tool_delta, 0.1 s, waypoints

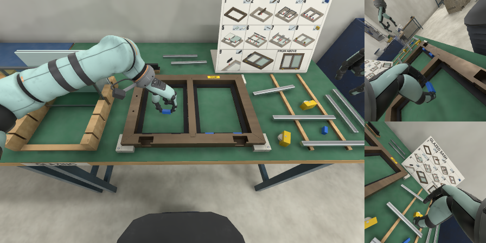R 390 232 269, 0 100 1, -3 -1 100, 25, tips 12 13 105, 13 65 105, 6 37 62. L -49 373 300, 0 100 -4, -100 0 3, 13, tips 13 -21 104, 14 -56 106, 5 -37 59. Base. Camera 431, 0 83 56, 100 -1 0

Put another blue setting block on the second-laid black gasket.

R501500500t500500500i500500500m500500499 L521489479500507501487t502483495i502517495m500500497 B500500500
